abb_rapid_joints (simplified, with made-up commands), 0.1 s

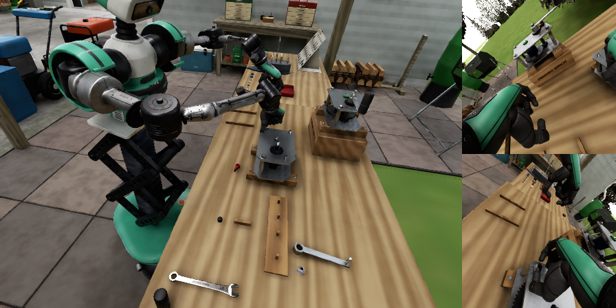R joints 90 13 -82 67 102 -62 -36, 542 97 963, 0 0 -100, 8 100 0, 11, tips 19 29 107, 18 65 108, 6 44 71, -10 41 63, -21 40 57. L joints 88 75 -74 120 60 -79 61, 500 300 1023, 0 0 -100, -97 -26 0, 16, tips 17 -25 106, 17 -68 107, 6 -43 74, -10 -40 66, -21 -39 60. Torso joints 256. Base. Camera 662 -687 1447, -24 74 -62, 94 35 5
T_ROB_R: MoveAbsJ [89.6,12.8,-82.5,67.4,102.3,-61.8,-35.9], v10, fine, tool0;
T_ROB_R: g_MoveTo 11.3;
T_ROB_R: Set_thumb [18.7,28.6,106.8];
T_ROB_R: Set_index [18.1,65.5,108.1];
T_ROB_R: Set_middle [6.5,44.2,71.3];
T_ROB_R: Set_ring [-10.1,41.2,63.4];
T_ROB_R: Set_little [-21.0,39.8,57.3];
T_ROB_L: MoveAbsJ [88.1,75.1,-73.5,120.1,60.5,-79.4,60.6], v10, fine, tool0;
T_ROB_L: g_MoveTo 15.9;
T_ROB_L: Set_thumb [17.3,-24.9,106.4];
T_ROB_L: Set_index [17.1,-68.4,107.4];
T_ROB_L: Set_middle [6.4,-43.3,74.1];
T_ROB_L: Set_ring [-9.9,-40.2,66.1];
T_ROB_L: Set_little [-21.3,-38.9,59.7];
Set_torso [256.4];
Set_base [0.0,0.0,0.0];

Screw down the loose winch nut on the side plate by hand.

T_ROB_R: g_MoveTo 10.5;
T_ROB_R: Set_thumb [8.7,29.6,106.8];
T_ROB_R: Set_index [27.1,64.5,108.1];
T_ROB_R: Set_middle [6.5,44.2,70.5];
T_ROB_R: Set_ring [-10.1,41.2,62.6];
T_ROB_R: Set_little [-21.4,39.8,57.4];
T_ROB_L: g_MoveTo 16.1;
T_ROB_L: Set_thumb [17.4,-24.8,106.4];
T_ROB_L: Set_index [17.1,-68.3,107.5];
T_ROB_L: Set_middle [5.8,-43.5,74.4];
T_ROB_L: Set_ring [-10.0,-40.2,66.1];
T_ROB_L: Set_little [-21.2,-39.0,59.7];
Set_base [0.1,-0.1,0.0];
